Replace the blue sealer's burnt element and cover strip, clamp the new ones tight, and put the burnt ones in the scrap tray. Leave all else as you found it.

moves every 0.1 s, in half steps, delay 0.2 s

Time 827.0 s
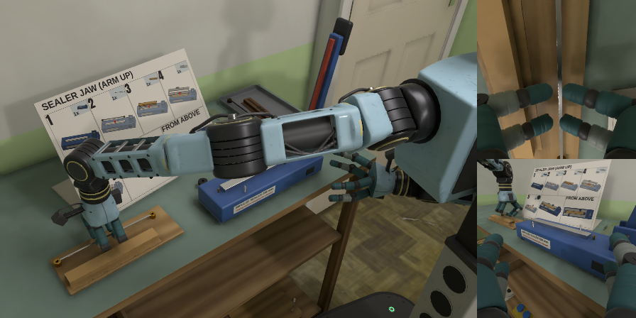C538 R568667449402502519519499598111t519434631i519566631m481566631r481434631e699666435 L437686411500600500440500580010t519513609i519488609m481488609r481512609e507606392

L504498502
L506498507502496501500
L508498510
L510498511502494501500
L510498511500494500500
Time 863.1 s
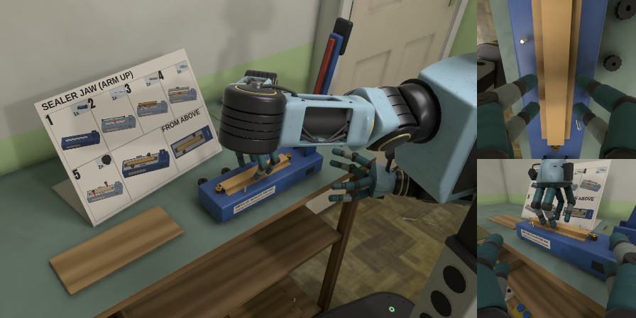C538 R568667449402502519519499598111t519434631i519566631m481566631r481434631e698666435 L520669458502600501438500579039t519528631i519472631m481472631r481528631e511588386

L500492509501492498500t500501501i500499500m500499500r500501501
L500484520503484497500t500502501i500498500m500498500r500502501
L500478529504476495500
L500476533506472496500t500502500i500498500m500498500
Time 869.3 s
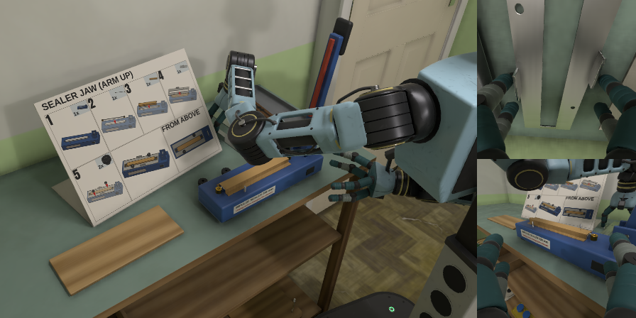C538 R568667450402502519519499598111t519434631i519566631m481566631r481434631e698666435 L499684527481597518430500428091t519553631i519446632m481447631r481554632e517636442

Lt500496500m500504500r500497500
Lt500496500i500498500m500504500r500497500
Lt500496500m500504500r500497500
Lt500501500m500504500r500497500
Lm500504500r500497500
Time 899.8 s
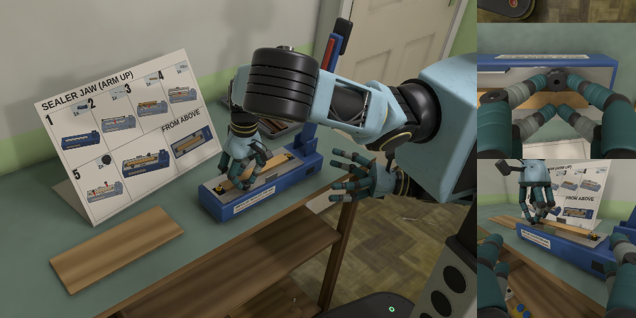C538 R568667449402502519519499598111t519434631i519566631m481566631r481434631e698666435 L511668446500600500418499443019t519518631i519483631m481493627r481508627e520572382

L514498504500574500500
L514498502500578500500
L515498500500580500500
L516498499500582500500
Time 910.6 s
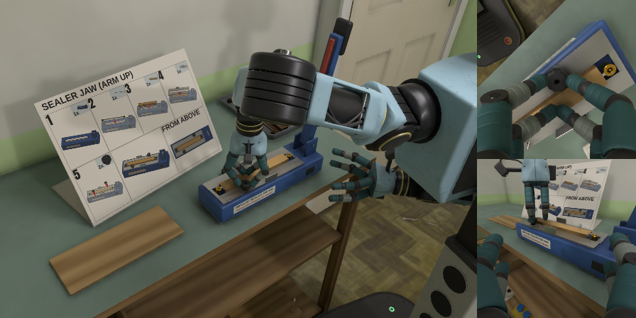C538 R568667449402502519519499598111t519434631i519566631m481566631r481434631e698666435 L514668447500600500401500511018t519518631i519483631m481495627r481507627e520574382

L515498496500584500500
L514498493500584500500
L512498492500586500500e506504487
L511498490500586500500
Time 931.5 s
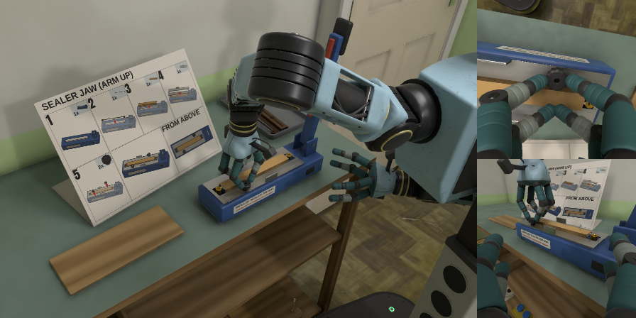C538 R568667449402502519519499598111t519434631i519566631m481566631r481434631e698666435 L510667446500600499428500431018t519517630i519483631m481493627r481504627e522568384

L515502507500588500500
L515502505500588500500
L515502505500586500500
L516502503500586500500
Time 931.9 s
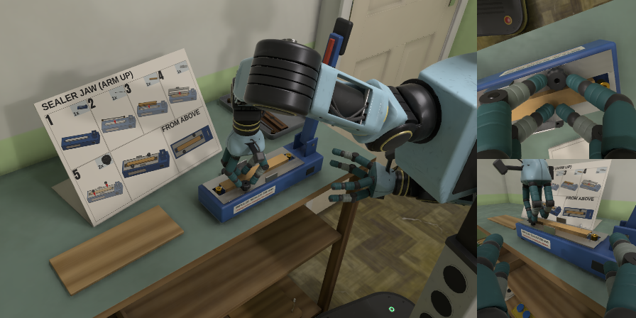C538 R568667449402502519519499598111t519434631i519566631m481566631r481434631e698666435 L513667447500600499404500473019t519518631i519482631m481490628r481507628e521570384

L515502500500586500500
L517500497501588498500
L515500496501588498500
L515502496501586498500
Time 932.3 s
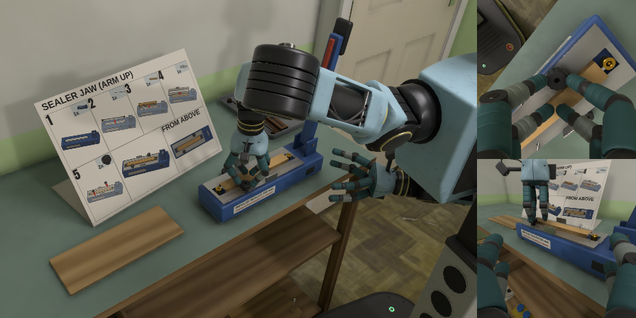C538 R568667449402502519519499598111t519434631i519566631m481566631r481434631e698666435 L515667447500600499404500529019t519518631i519482631m481490628r481507628e520572383

L514502493500586500500
L512502492500586500500
L511502490500588500500
L511502490501588498500
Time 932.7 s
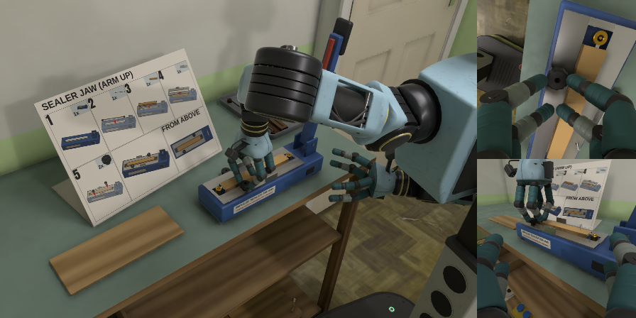C538 R568667449402502519519499598111t519434631i519566631m481566631r481434631e698666435 L517667445500600500426500567019t519518631i519483631m481490628r481507628e521572382

L510502489501588498500
L509502486500586500500
L506500487500586500500
L506500487498586499500
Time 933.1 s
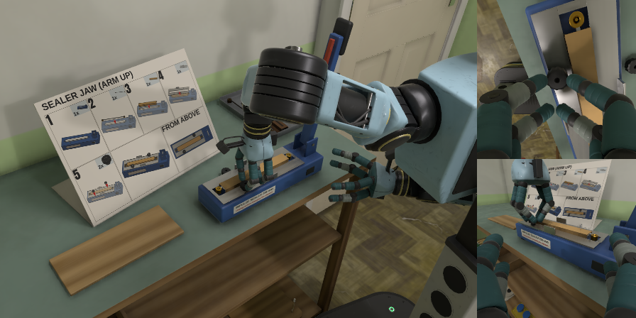C538 R568667449402502519519499598111t519434631i519566631m481566631r481434631e698666435 L518667443500600500469500595019t519518631i519483631m481490628r481507628e522571380

L504502486498586499500e509506486
L502502486498588499500
L500502487501588498500
L498500486499588497500
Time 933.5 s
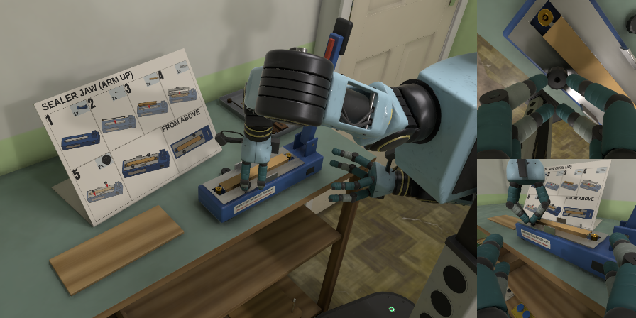C538 R568667449402502519519499598111t519434631i519566631m481566631r481434631e698666435 L518667441499600500518500598019t519518631i519483631m481490628r481507628e524571378

L497500488498586499500
L494500489498586499500
L493502490500586500500
L493502490500586500500
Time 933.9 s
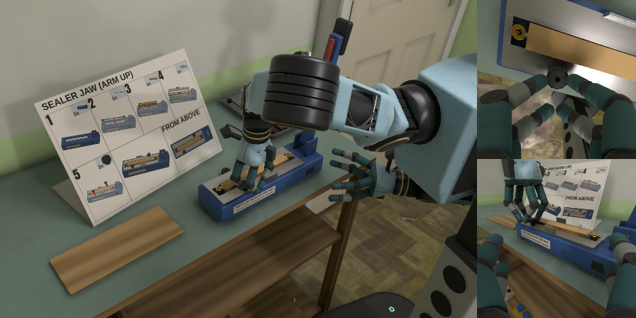C538 R568667449402502519519499598111t519434631i519566631m481566631r481434631e698667436 L517667439500600500564501577019t519518631i519483631m481490628r481507628e526571376

L493502492500588500500
L492500494498588499500
L489502495498588499500
L490502498498586499500
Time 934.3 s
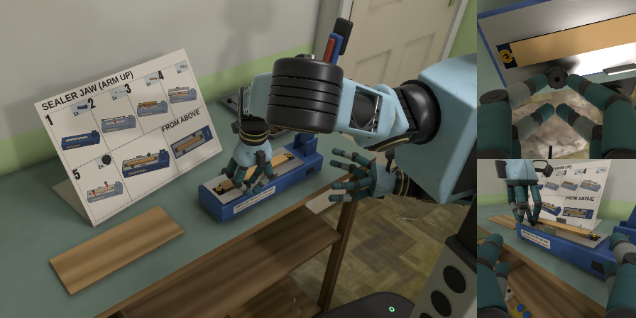C538 R568667449402502519519499598111t519434631i519566631m481566631r481434631e698667436 L515667438499600500593500537019t519518631i519483631m481490628r481507628e527572374

L490502498498586499500
L489500499498586499500
L490500502498588499500t499496499i501511496
L491502505500588500500i501511496
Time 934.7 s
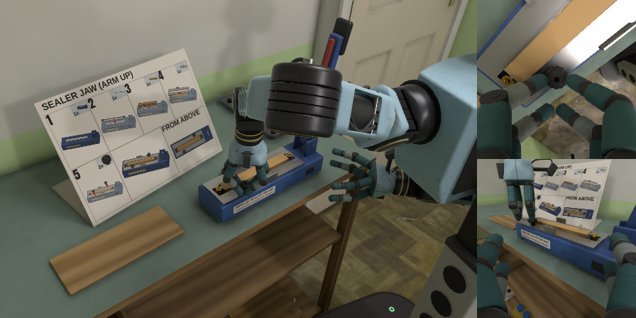C538 R568667449402502519519499598111t519434631i519566631m481566631r481434631e698667436 L513667437500600500599500487019t519518630i519482631m481490628r481507628e527573373

L491502505500588500500i501511496
L493502506500586500500i501511496
L492502507498586499500i501511496
L494502508498572499500i501511496
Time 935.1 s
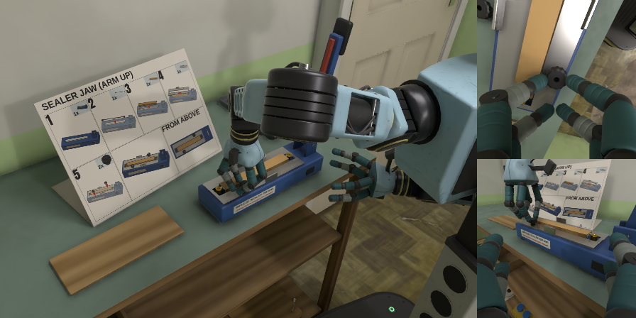C538 R568667449402502519519499598111t519434631i519566631m481566631r481434631e698667436 L511667438500600500580500440019t519517630i519482631m481490628r481507628e526574373

L497502505498546499500i501511496
Li501511497m500500501
L503502499499506502500i501510497
hold
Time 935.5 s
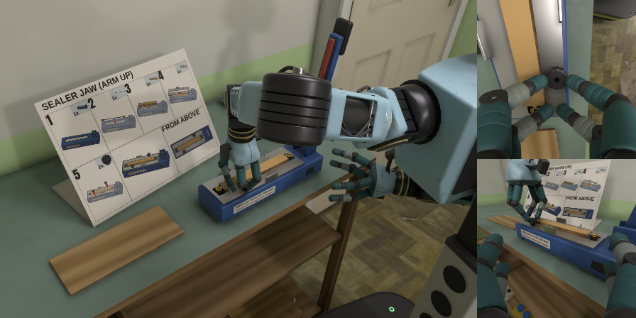C538 R568667449402502519519499598111t519434631i519566631m481566631r481434631e698667436 L510667440500600500553500415018t518517630i519483631m481490628r481507628e524576374

hold
L502500501500500500500
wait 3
L502498501
hold
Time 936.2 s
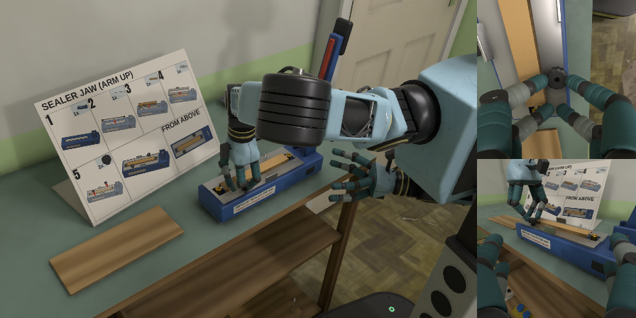C538 R568667449402502519519499598111t519434631i519566631m481566631r481434631e698667436 L510667440500600500552500415018t518517631i519483631m481490629r481507628e524577374

hold
Lt500496499i501509497m500501499r500499500
Lt500495499i500508498m500502499r500498500
Lt500495499i500507498m500503499r500497500
Li500508498m500504499r500496499
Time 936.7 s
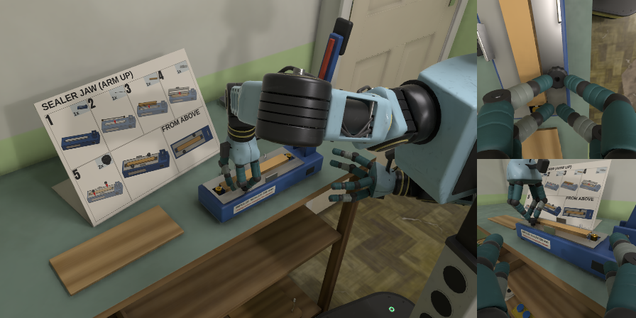C538 R568667449402502519519499598111t519434631i519566631m481566631r481434631e698667436 L510667440500600500552500415011t518515630i519488629m481490628r481507628e524576374

Lt500499499i500504498m500500501r500501500
Lt500505501i500496500m500492502r500510502
Lt500510501i500489501m500486502r500517503
Lt500511502i500487502m500486502r500517503
Lt500511502i500486502
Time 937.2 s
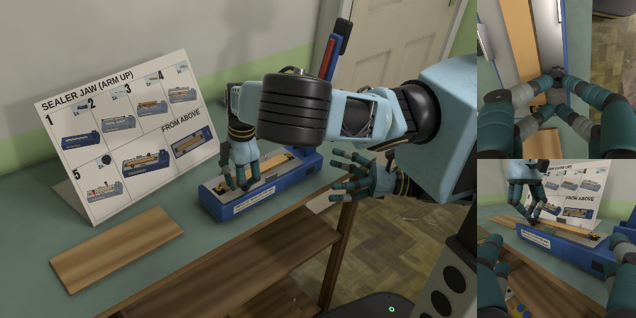C538 R568667449402502519519499598111t519434631i519566631m481566631r481434631e698667436 L510667440500600500552500415009t518513629i519488629m481490629r481508628e524576374

Lt500504501i500492501
Lt500501500i500498500r500502500
L502500501500498500500t500499500
L504504495500472500500
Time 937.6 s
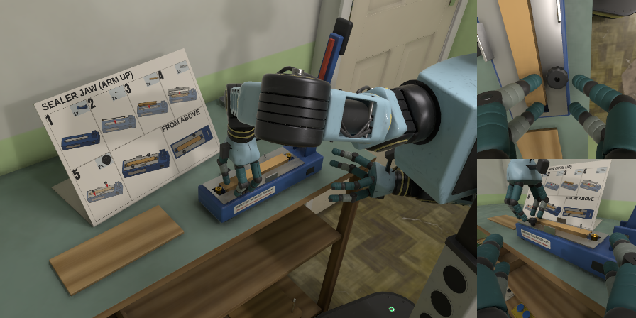C538 R568667449402502519519499598111t519434631i519566631m481566631r481434631e698667436 L510667440500600500552500415034t518525631i519475631m481477631r481523631e524577374

L509508491500438500500i500501500
L512506488499410502500
L514504489499398502500
L517500492500394500500
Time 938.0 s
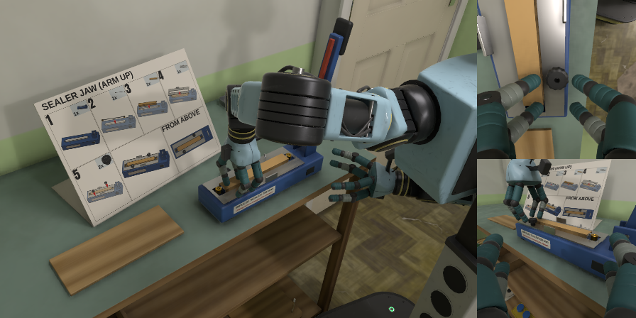C538 R568667449402502519519499598111t519434631i519566631m481566631r481434631e698667436 L510668439500600500564500423033t518524631i519475631m481477631r481524631e524576374

L518500495500394500500
L519498498500392500500
L521500499500392500500
L521498503500392500500
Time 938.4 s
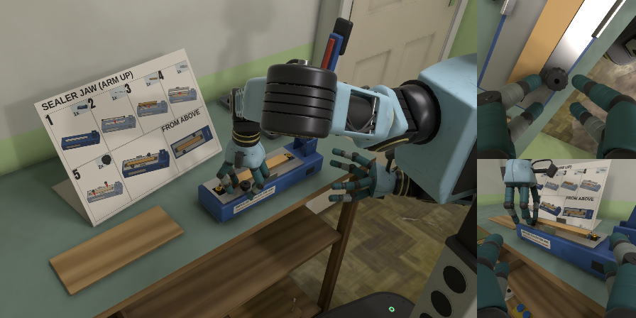C538 R568667449402502519519499598111t519434631i519566631m481566631r481434631e698667436 L513668438500600500598500481032t518524631i519476631m481477631r481524631e526573375

L520500505500394500500
L518500508500394500500e497498505
L515500509499394502500
L514498513499392502500
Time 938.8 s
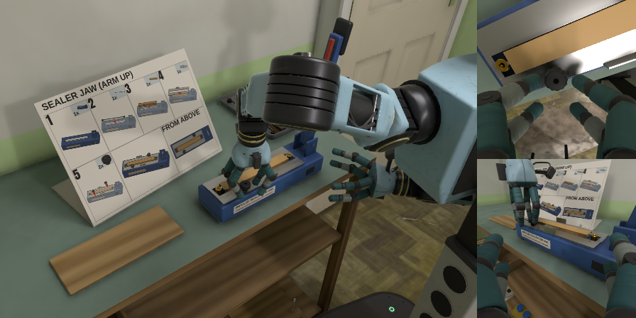C538 R568667449402502519519499598111t519434631i519566631m481566631r481434631e698667436 L516668438500600500593500536032t518524631i519476631m481477631r481524631e526571375

L513498515499392502500
L510498516502392501500
L508500517502394501500
L505500518502394501500
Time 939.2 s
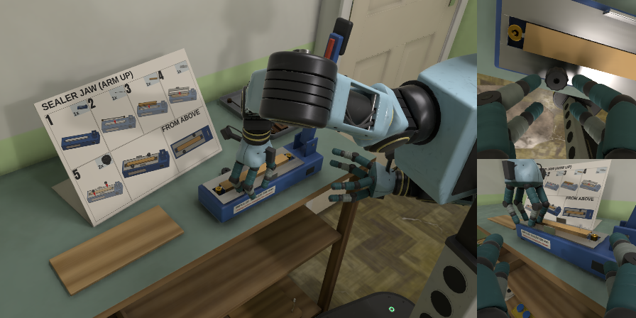C538 R568667449402502519519499598111t519434631i519566631m481566631r481434631e698667436 L518668440500600499554501584032t518524631i519476631m481477631r481524631e525571377

L502500519500394500500
L499500517500392500500
L497500516500392500500e487508509
L495500515500392500500
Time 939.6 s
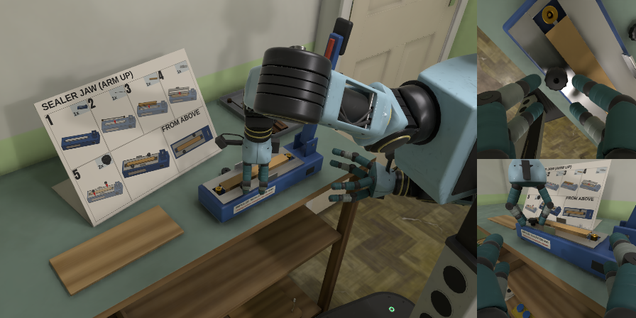C538 R568667449402502519519499598111t519434631i519566631m481566631r481434631e698667436 L518668443500600500494500600032t518524631i519476631m481477631r481524631e523571380

L493500515500394500500
L490500513499394502500
L488500512499394502500
L487498509501392503500
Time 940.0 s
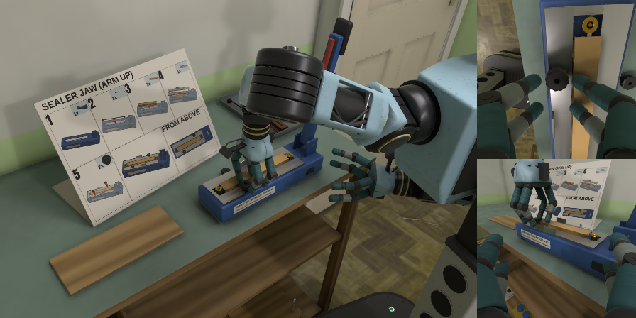C538 R568667449402502519519499598111t519434631i519566631m481566631r481434631e698667436 L517669445500600500436500577032t518524631i519476631m481477631r481524631e521572382

L486498507502392501500
L483498503502392501500
L484498501500394500500
L486498498500394500500
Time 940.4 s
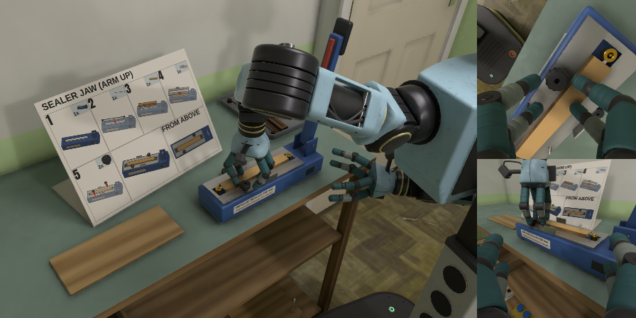C538 R568667449402502519519499598111t519434631i519566631m481566631r481434631e698667436 L515669447500600500403500524032t518524631i519476631m481477631r481524631e520572384

L485498495500394500500
L486500491500392500500
L489500490499396502500
L493498492499422502500
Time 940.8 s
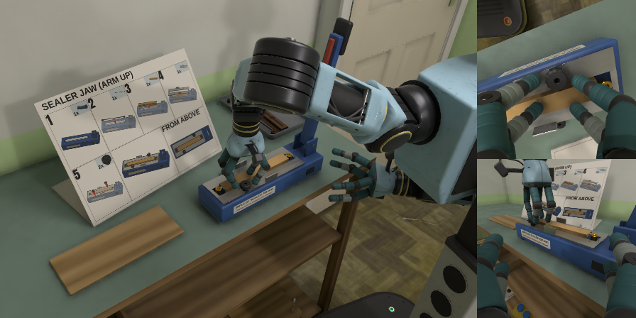C538 R568667449402502519519499598111t519434631i519566631m481566631r481434631e698667436 L512669447500600500407500462032t518524631i519476631m481477631r481524631e521570385

L495498496499456502500
L499498497
hold
hold
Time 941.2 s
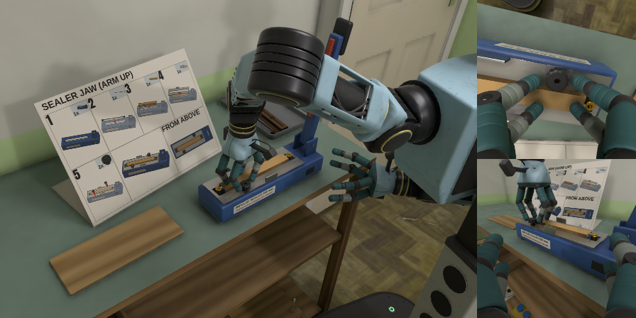C538 R568667449402502519519499598111t519434631i519566631m481566631r481434631e698667436 L510669445500600499436499423032t518524631i519476631m481477631r481524631e522567386

hold
L503498499
L504498500
hold
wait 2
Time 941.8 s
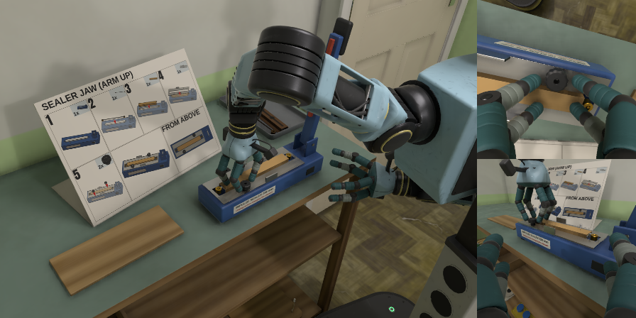C538 R568667449402502519519499598111t519434631i519566631m481566631r481434631e698667436 L510668445500600499437499422032t518524631i519476631m481477631r481524631e522567386

Lt500494500i500506500m500505500r500495500
Li500510500
Lt500494500i500505500r500495500
Lt500494500i500505500m500505500r500495500
L502498501500504500500t500499500i500499500m500504500r500495500
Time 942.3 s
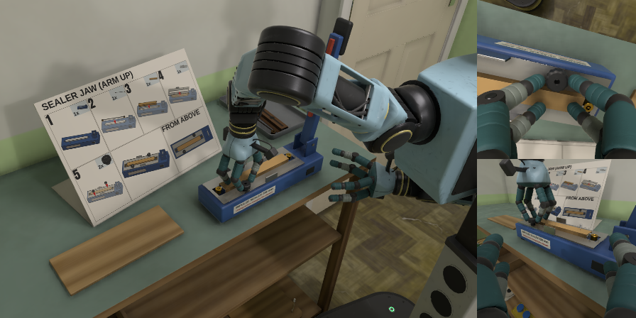C538 R568667449402502519519499598111t519434631i519566631m481566631r481434631e698667436 L510668445500600499437499422022t518520631i519481631m481480631r481520631e522567386

L505498503500528500500t500498499i500501500m500502500r500498500
L508500506500554500500t500493497i500510496m500507497r500492497
L512500508500574500500t500487495i500519492m500515494r500485493
L515498507501582498500t500483493i500525489m500520491r500480490
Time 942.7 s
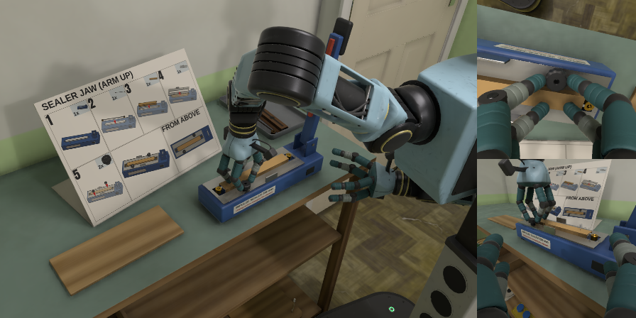C538 R568667449402502519519499598111t519434631i519566631m481566631r481434631e698667436 L510668445500600499431499428022t518519632i519481632m481484631r481516631e522567386

L515498507501586498500m500515493
L517498506500586500500r500490495
L518496504500586500500
L517496501500586500500
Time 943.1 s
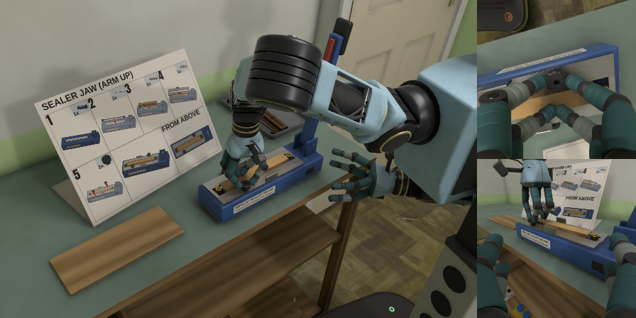C538 R568667449402502519519499598111t519434631i519566631m481566631r481434631e698667436 L512669446500600500405500468018t518517631i519483631m481494627r481506626e521569385

L517496501500586500500
L516496499500584500500
L517496497500584500500
L516496494500584500500
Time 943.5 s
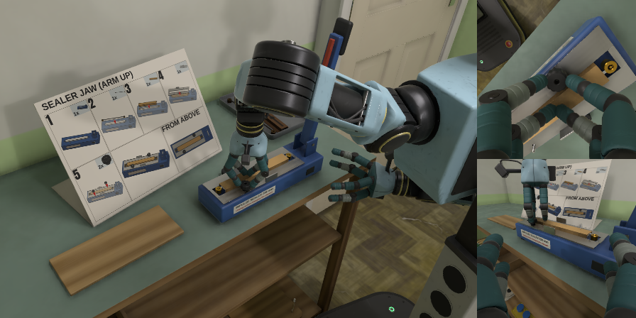C538 R568667449402502519519499598111t519434631i519566631m481566631r481434631e699667436 L514668447500600500402500518018t519517631i519483631m481494627r481506627e521571384

L516496494500586500500
L515498492498586499500
L513496491498586499500
L512496488500584500500
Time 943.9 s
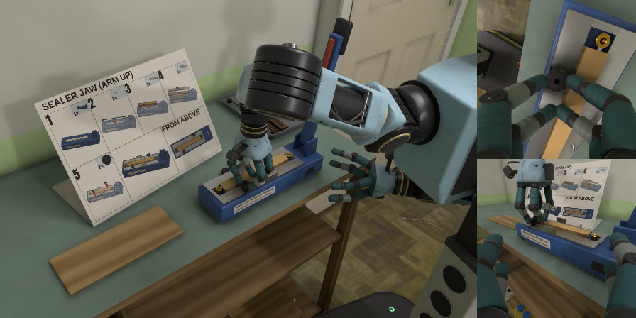C538 R568667449402502519519499598111t519434631i519566631m481566631r481434631e699667436 L517668446500600500423500563018t519517631i519483631m481494627r481506627e521571382

L510496487500584500500
L509496486500584500500
L509496486500586500500
L507496485500586500500
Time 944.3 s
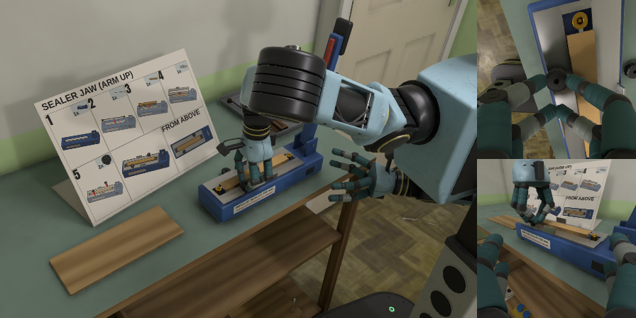C538 R568667449402502519519499598111t519434631i519566631m481566631r481434631e699667436 L518668444500600500463500593018t519517631i519483631m481494627r481506627e523571381

L505498485499586502500
L503496484499584502500
L502496486499584502500
L500496487498586499500
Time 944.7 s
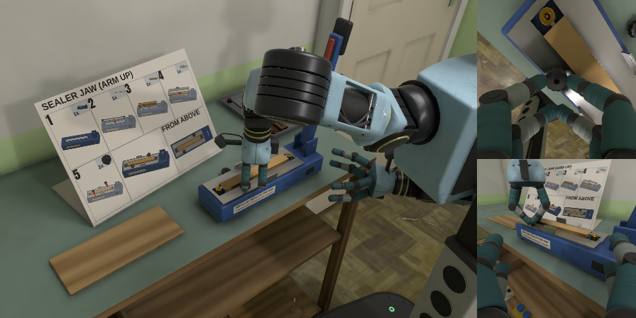C538 R568667449402502519519499598111t519434631i519566631m481566631r481434631e699667436 L518668442500600500513500599018t519517631i519483631m481494627r481506627e524571379

L497498488498586499500
L495498487500586500500
L494498489500584500500
L492498490500584500500
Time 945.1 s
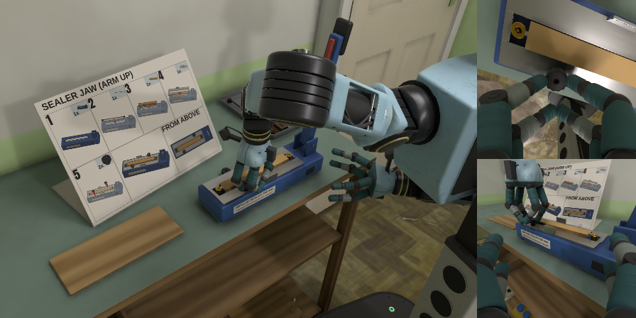C538 R568667449402502519519499598111t519434631i519566631m481566631r481434631e699667436 L517668440500600500559500580018t519517631i519483631m481494627r481506627e525571377

L491498491500586500500
L490496493500586500500
L490496493500586500500
L491496496500586500500
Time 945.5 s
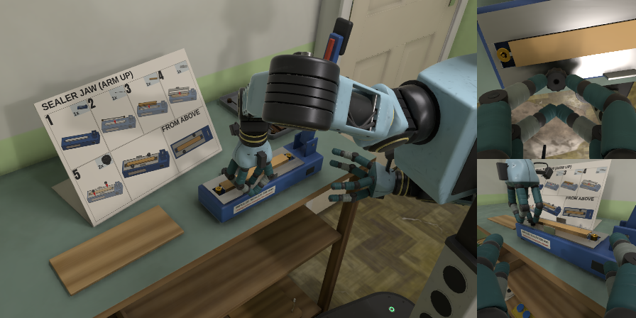C538 R568667449402502519519499598111t519434631i519566631m481566631r481434631e699667436 L515668438500600500593500536018t519517631i519482631m481494627r481506627e527571375

L490496498500586500500
L489496499500586500500
L488498501500586500500
L489498504500586500500
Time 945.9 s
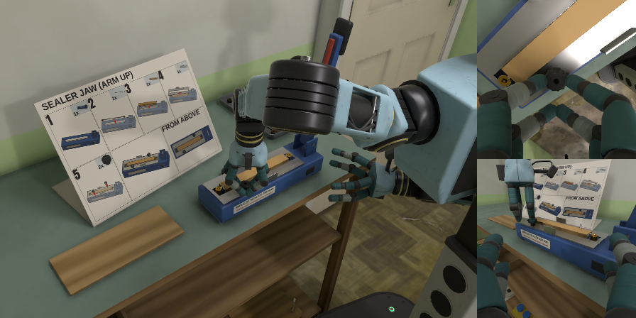C538 R568667450402502519519499598111t519434631i519566631m481566631r481434631e698667436 L513668438500600500600500492018t519517631i519482631m481494627r481506627e527572374

L491498505500586500500
L491498505500584500500
L492498507500584500500
L494498508500580500500
